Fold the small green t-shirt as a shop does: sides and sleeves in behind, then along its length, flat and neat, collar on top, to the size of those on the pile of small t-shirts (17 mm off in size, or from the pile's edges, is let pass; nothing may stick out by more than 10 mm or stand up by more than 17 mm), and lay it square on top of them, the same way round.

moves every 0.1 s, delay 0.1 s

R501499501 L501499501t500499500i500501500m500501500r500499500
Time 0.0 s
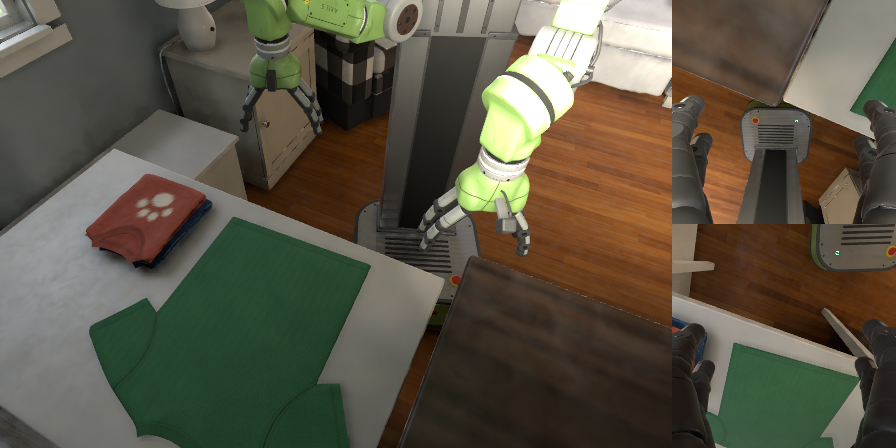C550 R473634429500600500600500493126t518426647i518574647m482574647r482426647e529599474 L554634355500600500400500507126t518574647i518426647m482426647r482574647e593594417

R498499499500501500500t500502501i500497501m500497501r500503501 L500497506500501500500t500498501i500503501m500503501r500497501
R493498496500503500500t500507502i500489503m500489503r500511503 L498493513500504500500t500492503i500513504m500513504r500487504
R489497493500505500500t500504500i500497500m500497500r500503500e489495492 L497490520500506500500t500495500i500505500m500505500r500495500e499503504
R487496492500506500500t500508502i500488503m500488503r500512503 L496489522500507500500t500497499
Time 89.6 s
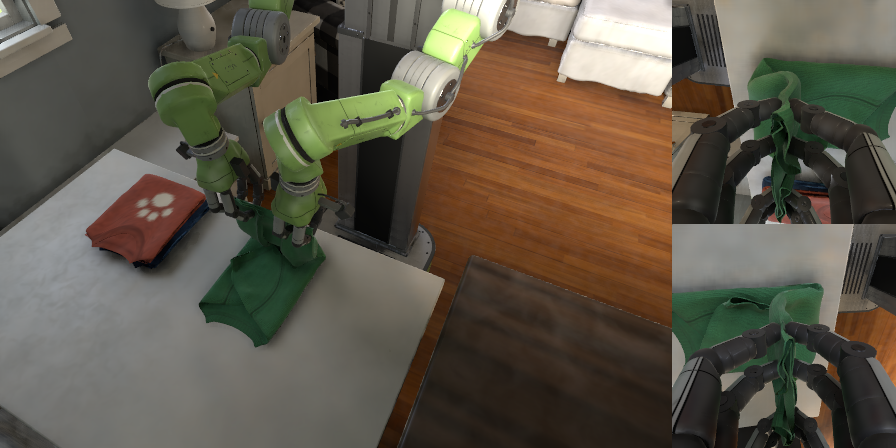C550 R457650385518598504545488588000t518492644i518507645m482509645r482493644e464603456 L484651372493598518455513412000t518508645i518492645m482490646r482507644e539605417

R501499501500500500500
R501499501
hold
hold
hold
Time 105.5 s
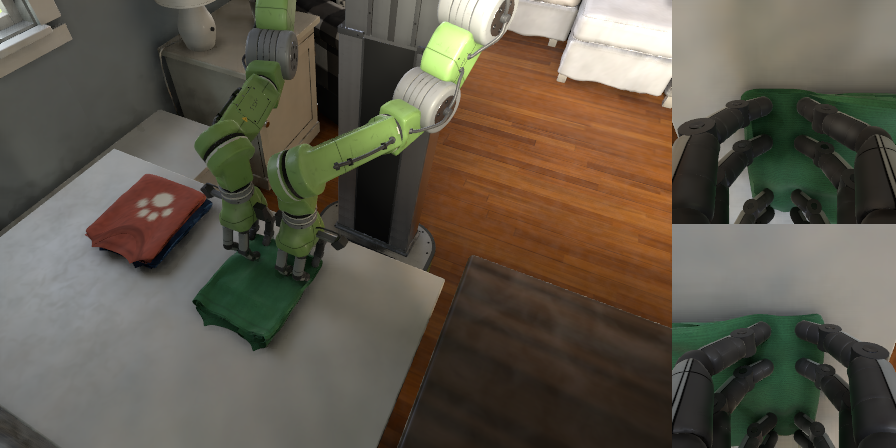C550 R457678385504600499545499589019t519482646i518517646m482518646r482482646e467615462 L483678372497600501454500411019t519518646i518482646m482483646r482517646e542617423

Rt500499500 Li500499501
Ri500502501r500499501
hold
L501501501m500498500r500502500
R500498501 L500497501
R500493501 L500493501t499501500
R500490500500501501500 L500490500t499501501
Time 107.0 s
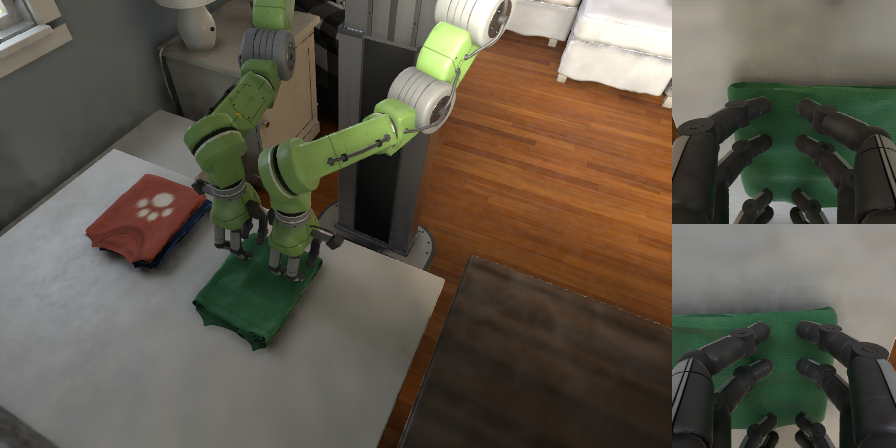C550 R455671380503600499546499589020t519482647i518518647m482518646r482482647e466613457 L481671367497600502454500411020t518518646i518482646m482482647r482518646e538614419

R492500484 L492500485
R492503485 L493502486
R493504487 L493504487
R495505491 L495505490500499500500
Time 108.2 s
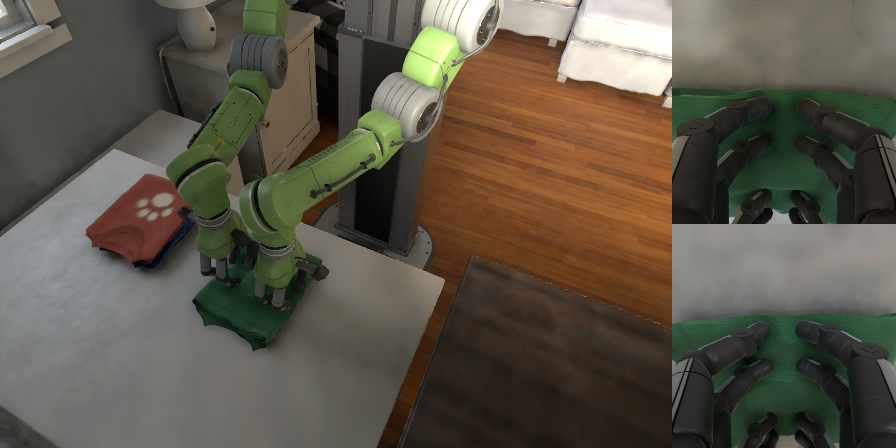C550 R449678369503600499546500589020t519482647i518518647m482518646r482482647e463610446 L475678356497600502455501411020t518517646i518482646m482482647r482517646e531612410

hold
Rm500500501 Lr500501501
hold
Rr500499501 Li500501500r500502501
Rm500499500
hold
R500502502 L501502502
R500502505 L501502505t500502500
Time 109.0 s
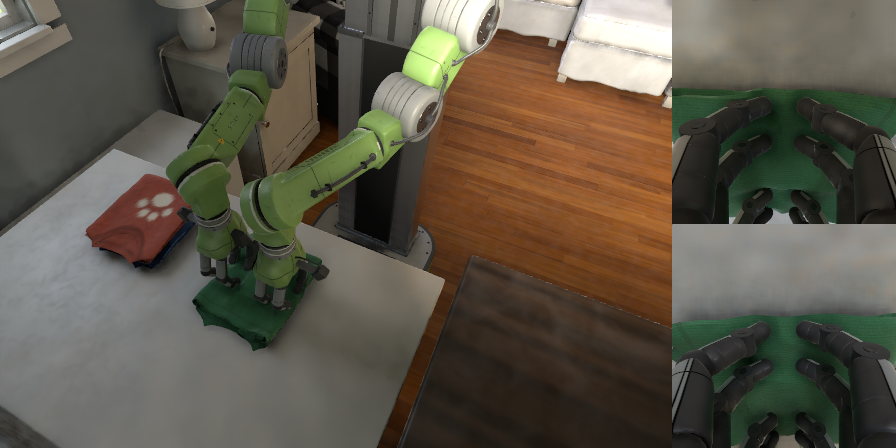C550 R449678369503600499546500589020t519482647i518518646m482518647r482482646e463610446 L475678356497600502455500411019t519518647i518482647m482482647r482517647e531612410

R500502509 L501502508r500503500
R500502511 L500502511
R499502513m500501500 L500502513i500499500r500501500
R499502514500500500500m500502500 L500502514m500498501
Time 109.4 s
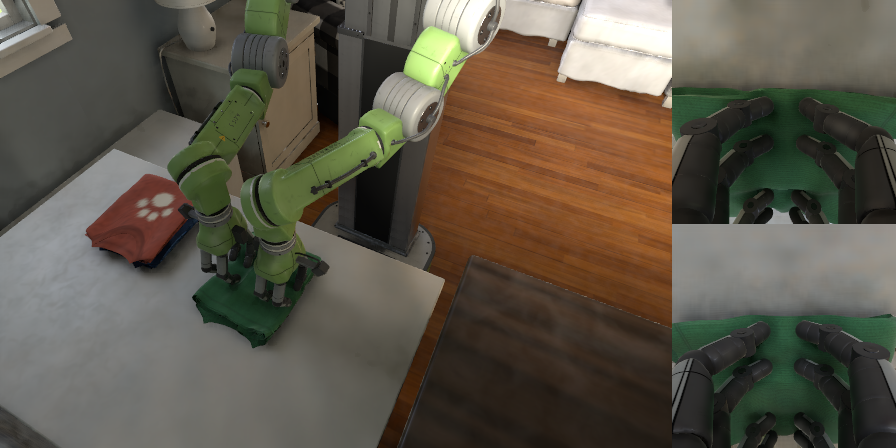C550 R449678372503600498546500589020t519482647i518518646m482516646r482481647e463611448 L475678359497600502455500411020t519519647i518483647m482483646r482520646e532613412

R499502515 L500502514t500499500i500498500r500500501
R500502515t500501500m500503501 L500502515
R500502516r500501500 L501502516m500497501r500499500
R499502517m500503501 L501502517t500499500i500498501r500499500
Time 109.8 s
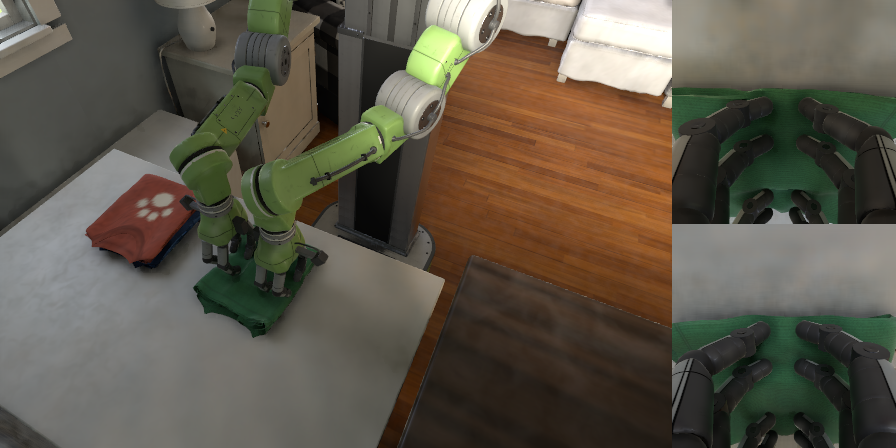C550 R449678377503600498546501589020t519482647i518518646m482517646r482481647e464613453 L475678364497600501455500411020t519519647i518483646m482483646r482519647e533614415

R499502518m500503501 L500502518i500498501m500497501
R499502518r500501500 L500502518t499499500m500497501
R499502519m500503501 L500502518m500497501
R499502519i500502501 L500502519
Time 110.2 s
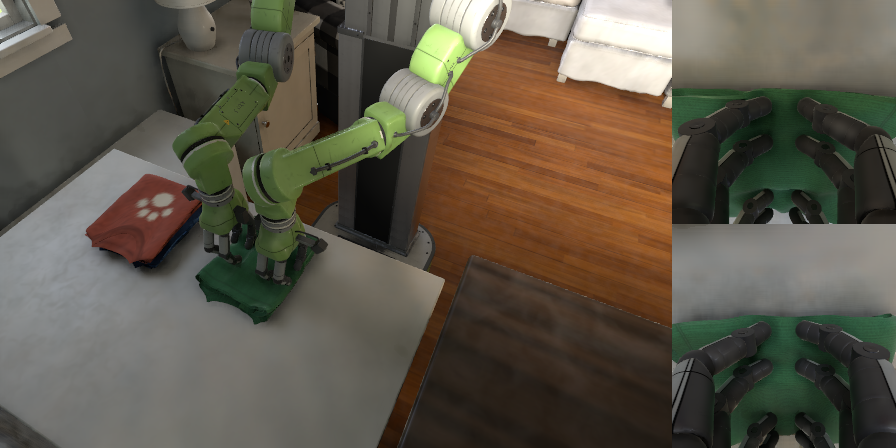C550 R448678384503600498546501589019t519482647i518518646m482517646r482482647e465615459 L474678370497600501455500411020t518518647i518482647m482483646r482518647e535615418

R500502519m500503501r500501500 L500502519m500497501
R500502519 L500501519r500499500
R499502519t500499500m500503501 L500502519t501499500m500497501
R499502519 L500502518500501500500
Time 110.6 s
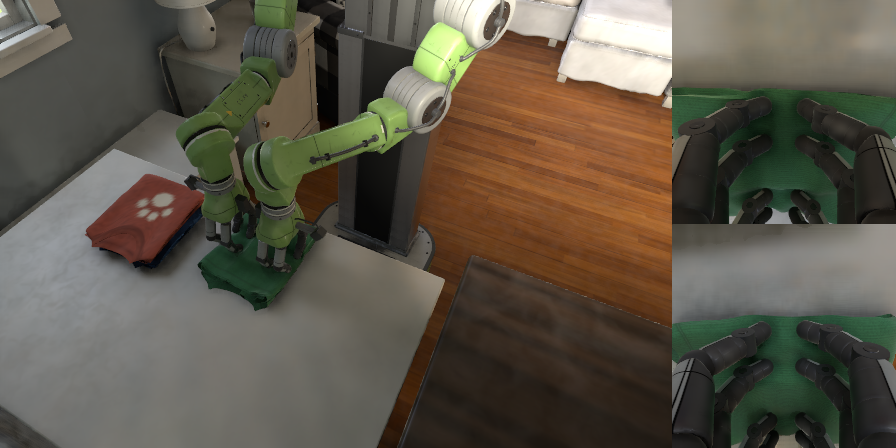C550 R448678391503600498546501589020t519483647i518518647m482518646r482482647e466616466 L474678378497600501455500411020t518518647i518482647m482482647r482518647e537616422

R499502519i500501500 L500502518m500497501
R499502518m500503501 L500501518
R500502517 L500501517
R500502517t499500500 L501502516t500501500
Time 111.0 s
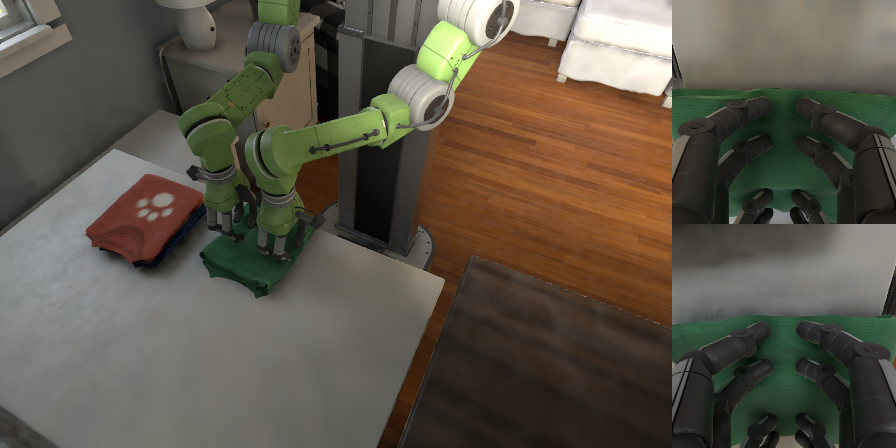C550 R447678397503600498546501589020t519482647i518518647m482518646r482482647e467617472 L473678384497600501454499411019t519517647i518482647m482482647r482518647e540617425

R500502516 L501502516t500501501m500497501r500500501
R499502515 L501502515
R499502514 L500501514
R500502514i500500501 L500501513
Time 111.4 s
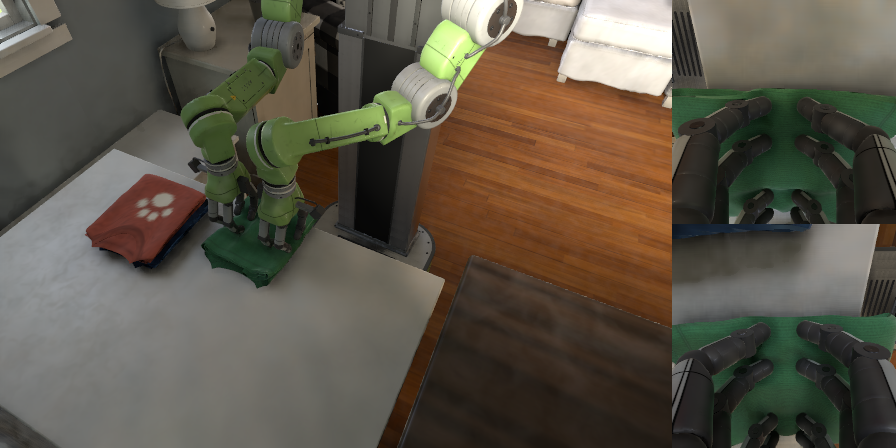C550 R447678403503600498546500589020t518482647i518518647m482518646r482482647e468617477 L473678390497600501454499411020t519518647i518482647m482482647r482518647e542618428

R500502512t501500500 L500502512
R500502511 L501502511i500499500
R500502509 L501502509t500500499r500500499
hold
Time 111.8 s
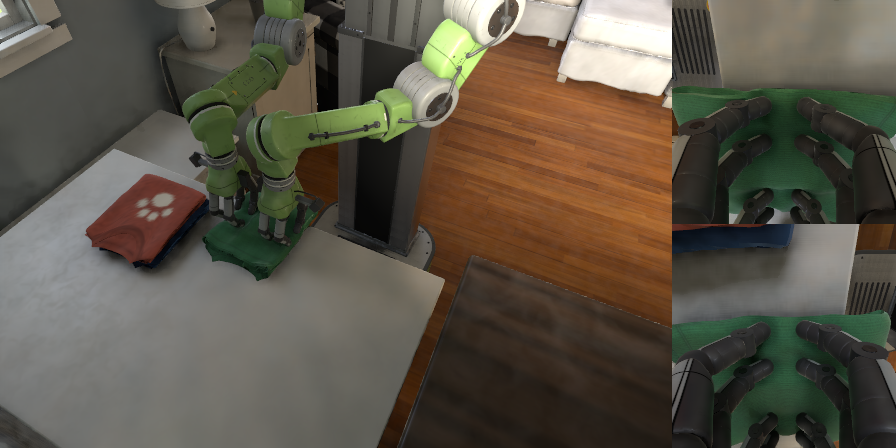C550 R446678407503600498546500589020t518482647i518518647m482518646r482482647e470617481 L473678394497600501454500411020t519518647i518482647m482482647r482518647e543618429

Ri500501499 Lr500501499
Lt500501500r500501500
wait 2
R501491502 L502496501
R502481502500499500500i500501501m500503502 L503490501
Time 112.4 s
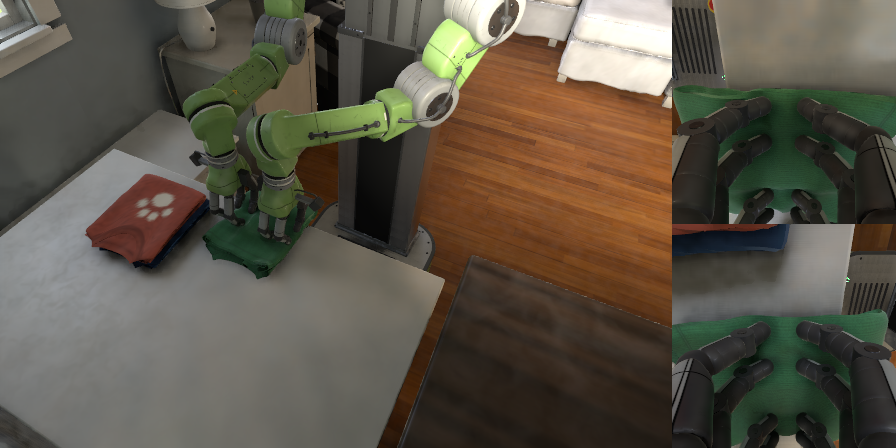C550 R446678408503600498546500589020t518482646i518518646m482518646r482482647e470617482 L473678394497600501454500411021t519518646i518482647m482482647r482518646e543618429

R502478500500497500500i500500501 L503487500
R503481500500496501500t500498500i500502500m500501500r500497500 L503485499i500501500m500500499
R504484499500492502500m500500499 L504484499i500501500m500502499
R505486498499489502500t500498500i500502500 L504484498
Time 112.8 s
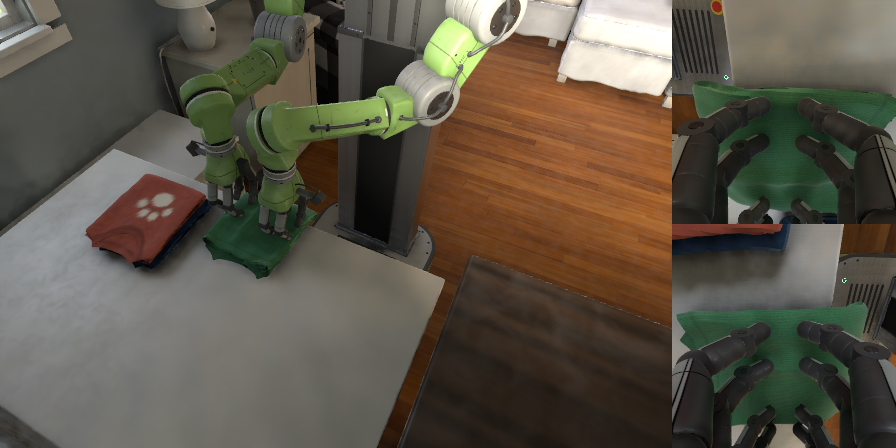C550 R447670408503600498542501591021t519482647i518519647m482521648r482482647e470615482 L473673394497600501454500411021t519518646i518481647m482480647r482518646e543617429

R506487498499487502500t500497500i500503500m500501499r500497500 L506485496
R506487498499486502500m500502499 L509486495499500500500
R507488498499485502500t500496500i500504500m500503500r500496500 L511485494
R508489498498484502500t500498500i500502500m500503500 L514485493498500500500
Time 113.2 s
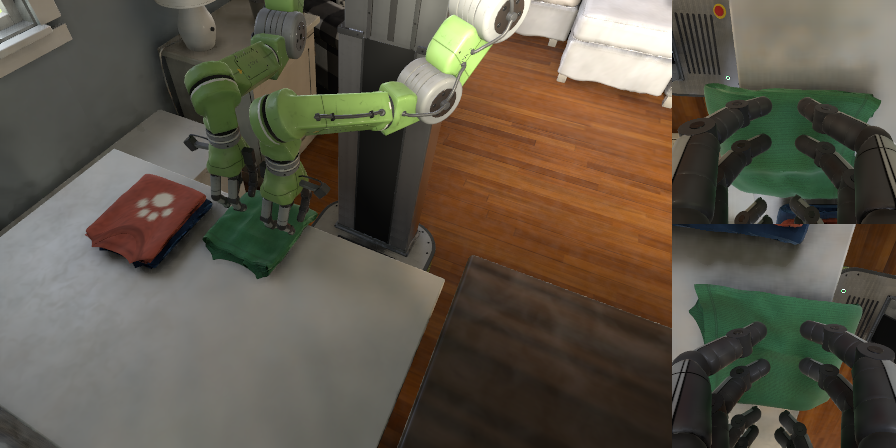C550 R449665407500600497525503597027t519478647i518522647m482521647r482479647e470614482 L476667393497600501454499411020t519518646i518482647m482481647r482518646e544616430

R508490498498484503500t500496500i500504500m500504500r500496500 L517485490
R509491497498483503500t500498500 L519486489498500499500
R510492497499483503500t500495500i500505500m500505500r500495500 L520487488498500499500
R511493496498482503500t500498500i500502500m500503500r500498500 L522488487497500500500
